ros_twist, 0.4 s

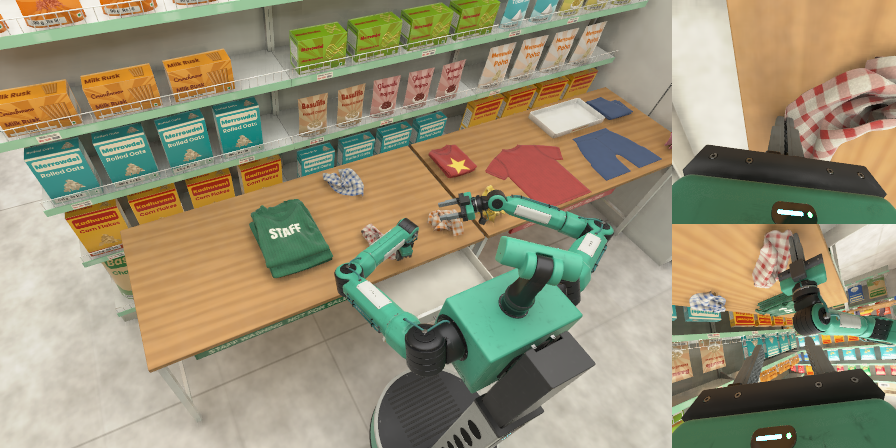R 582 -200 1071, 45 79 -41, -87 49 0, 60. L 597 -51 814, 3 0 -100, 99 -17 3, 2. Base. Camera -235 720 2359, 56 -30 -77, -43 -90 4

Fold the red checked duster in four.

right_twist: {linear: {x: 0.000, y: 0.000, z: 0.000}, angular: {x: 0.00, y: 0.00, z: 0.00}}
right_gripper: {position: 0.060}
left_twist: {linear: {x: 0.011, y: -0.002, z: 0.002}, angular: {x: 0.00, y: 0.00, z: 0.00}}
left_gripper: {position: 0.004}
cmd_vel: {linear: {x: 0.000, y: 0.000}, angular: {z: 0.000}}
